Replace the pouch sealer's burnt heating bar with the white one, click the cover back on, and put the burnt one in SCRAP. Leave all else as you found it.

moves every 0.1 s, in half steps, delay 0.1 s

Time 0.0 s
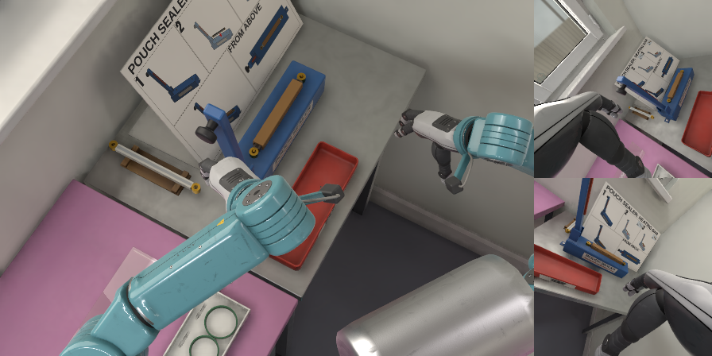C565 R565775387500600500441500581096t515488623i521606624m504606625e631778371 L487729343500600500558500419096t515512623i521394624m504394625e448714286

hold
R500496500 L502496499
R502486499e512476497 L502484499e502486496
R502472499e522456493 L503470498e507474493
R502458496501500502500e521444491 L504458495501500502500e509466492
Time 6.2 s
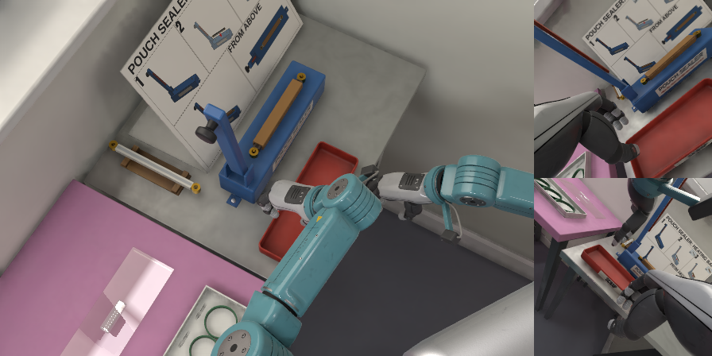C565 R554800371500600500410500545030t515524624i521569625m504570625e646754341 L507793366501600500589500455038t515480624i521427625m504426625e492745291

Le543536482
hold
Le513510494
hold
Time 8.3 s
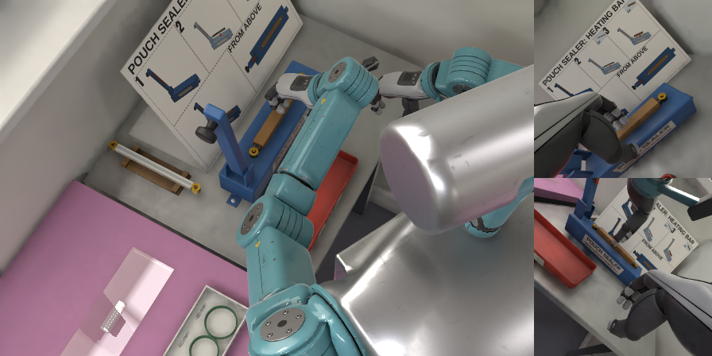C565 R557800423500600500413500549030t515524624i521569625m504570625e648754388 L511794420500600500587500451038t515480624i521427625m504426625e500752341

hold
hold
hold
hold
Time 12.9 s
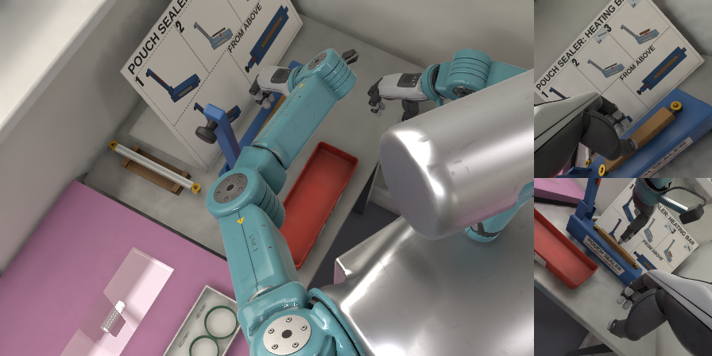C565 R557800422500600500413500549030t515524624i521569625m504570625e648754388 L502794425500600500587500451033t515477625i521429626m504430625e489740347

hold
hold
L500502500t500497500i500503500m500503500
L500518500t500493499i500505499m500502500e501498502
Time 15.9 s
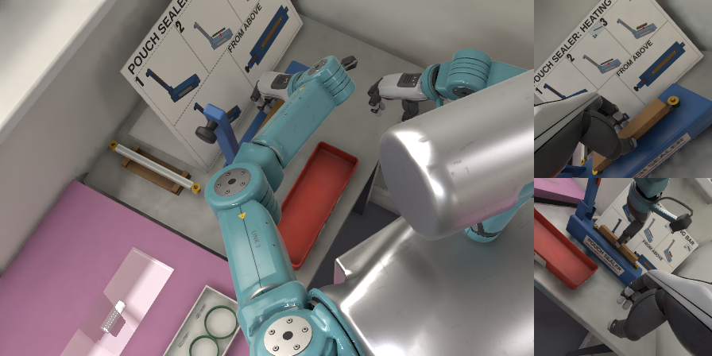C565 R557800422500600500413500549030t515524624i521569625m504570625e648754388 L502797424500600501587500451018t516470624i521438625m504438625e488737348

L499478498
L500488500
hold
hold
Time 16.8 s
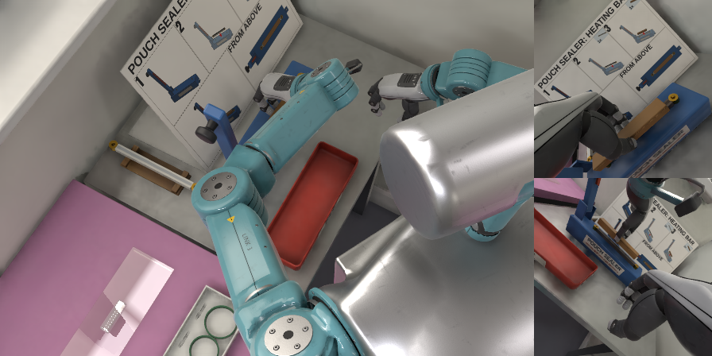C565 R557800422500600500413500549030t515524624i521569625m504570625e648754388 L505794417500600501583500445018t516470624i521438625m504438625e479740344

L523498409497532499500
L511502417497534499500
L497504421497536499500
L489506424497536499500
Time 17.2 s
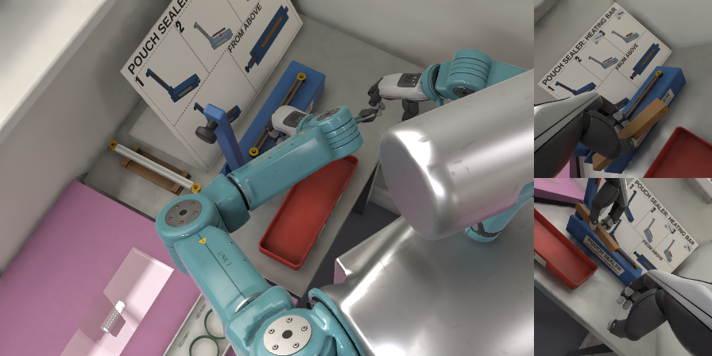C565 R557800422499600500413500549030t515524624i521569625m504570625e648754388 L508794398500600501568500427017t516470624i521438625m504438625e465742333

L481510426500536500500e433488441
L475512431500536500500
L468516432497536499500
L466518432497536499500
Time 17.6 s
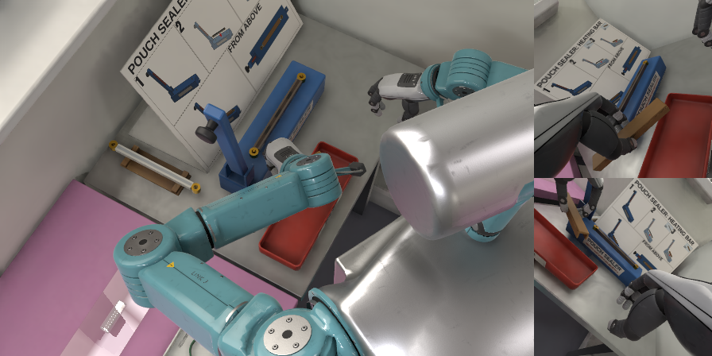C565 R557800422499600500413500549030t515524624i521569625m504570625e648754388 L505796385500600501549501413017t516470624i521438625m504438625e454741324

L462518434499536498500
L458514442500536500500e446464420
L451510453500536500500
L446510461499536498500
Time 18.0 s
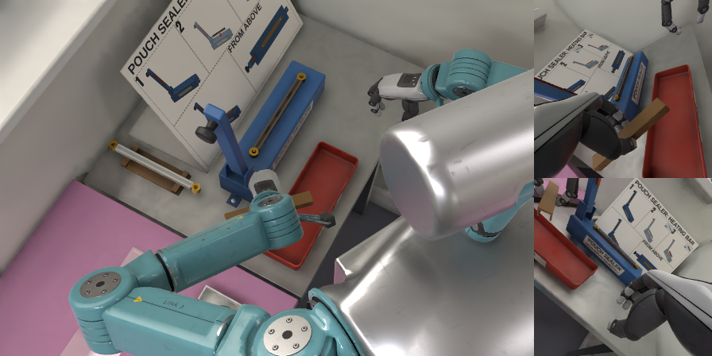C565 R557800422500600500413500549030t515524624i521569625m504570625e648754388 L495800369500600500520500402017t516470624i521438625m504438625e440733302

L443508470499536498500
L442508480498536501500
L446512497498536501500
L452518510499536498500
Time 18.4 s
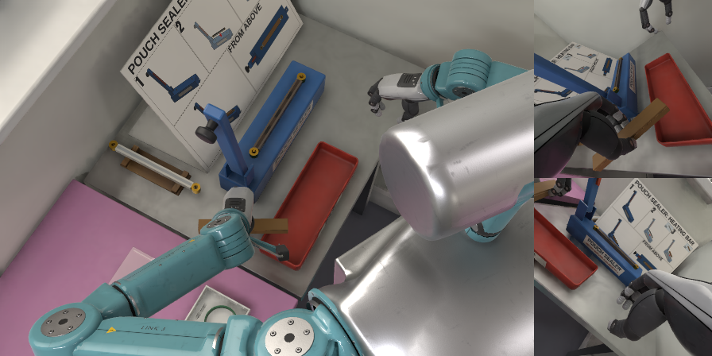C565 R557800422500600500413500549030t515524624i521569625m504570625e648754388 L484801364500600500496500400017t516470624i521438625m504438625e435726292

L455522522499536498500e492462522
L459526529500536500500e497460547
L467528530500532500500e501464557
L474528526500526500500e506468561
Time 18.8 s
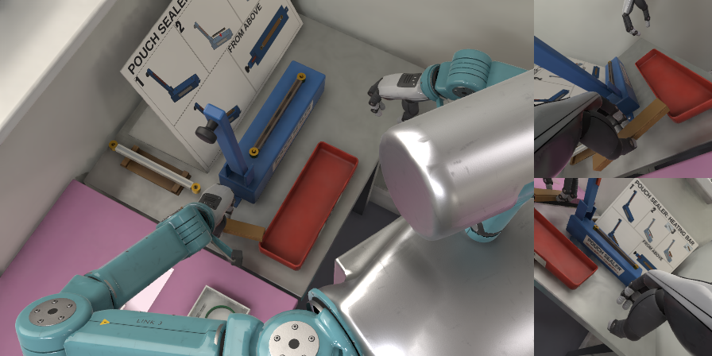C565 R557800422500600500413500549030t515524624i521569625m504570625e648754388 L473807369500600499467499406017t516470624i521438625m504438625e433716299

L483532518500514500500e508490545
L490536511e509512525
L497540502e508526512
L498534501t501479493i499514495m501507497
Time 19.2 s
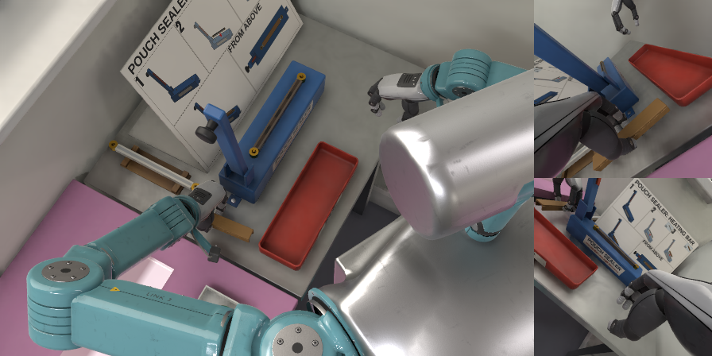C565 R557800422500600500413500549030t515524624i521569625m504570625e648754388 L470814372500600499458499409017t516470624i521438625m504438625e435717306

L502522499t500493498i500505499m500502499
Lt500501500i500499500m500499500
L500502500t500501500
Lt500501500i500498500m500498500
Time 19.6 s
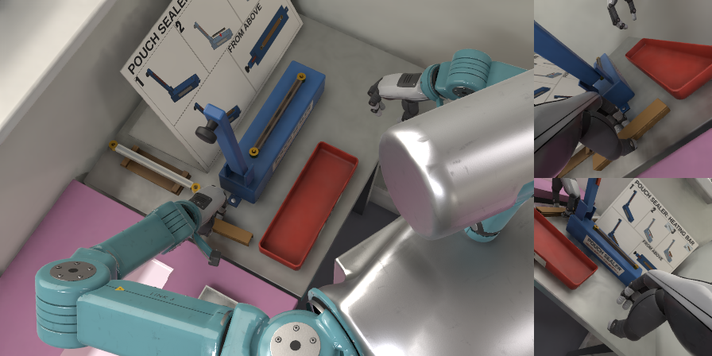C565 R557800422500600500413500549030t515524624i521569625m504570625e648754388 L470818372500600499458499409021t515472624i522437625m504436625e436719306

Lt500502500i500498500m500498500
Lt500505500i500494500m500494500
Lt500506500i500494500m500494500
Lt500504500i500495500
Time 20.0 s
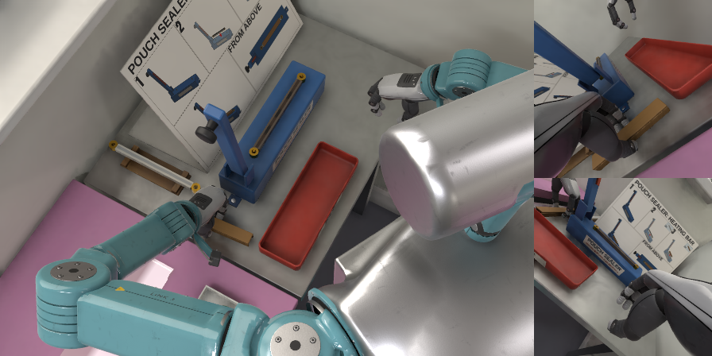C565 R557800422500600500413500549030t515524624i521569625m504570625e648754388 L470818372500600499459499409028t515475624i522433625m504432625e436719306

hold
Le501508490
Le500518481
Le500524474
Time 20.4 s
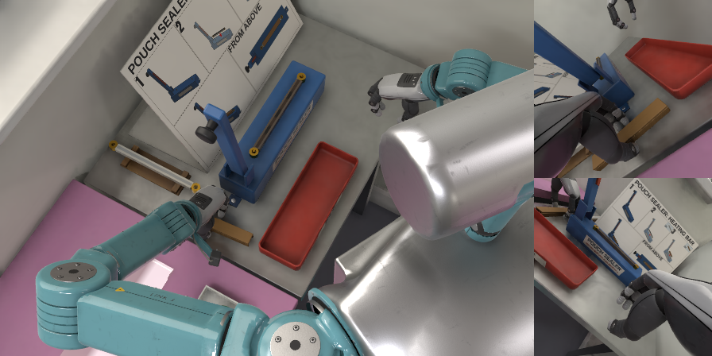C565 R557800422500600500413500549030t515524624i521569625m504570625e648754388 L470818373500600499459499409034t515478624i522429625m504429625e436720305

Le501530471
Le503532467
Le506534468
Le509538466
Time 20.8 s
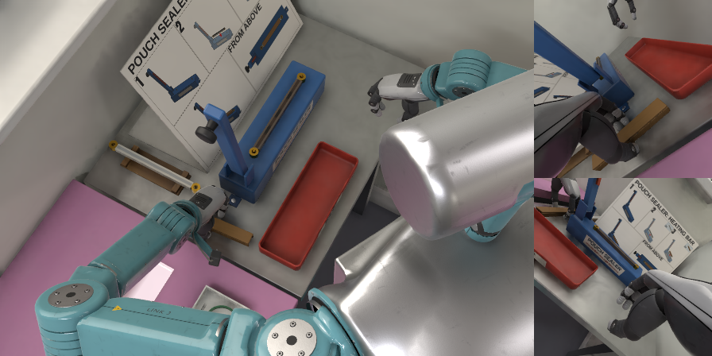C565 R557800422500600500413500549030t515524624i521569625m504570625e648754388 L470818372500600499459499409034t515478624i522429625m504429625e436728298

Le512542466
Le514542467
Le517542470
Le519542471
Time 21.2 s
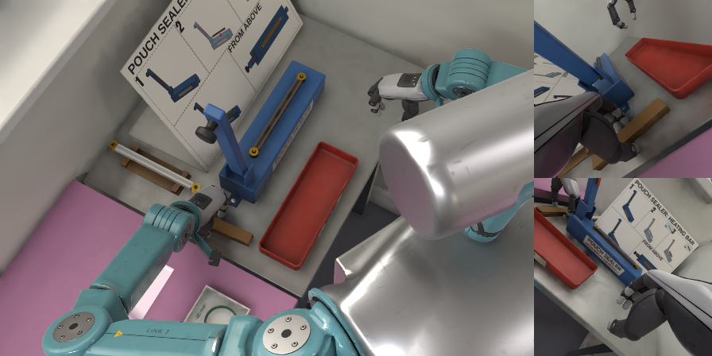C565 R557800422500600500413500549030t515524624i521569625m504570625e648754388 L470818372500600499458499409034t515478624i522429625m504429625e438734293

Le522544472
Le526544474
Le521532482
hold
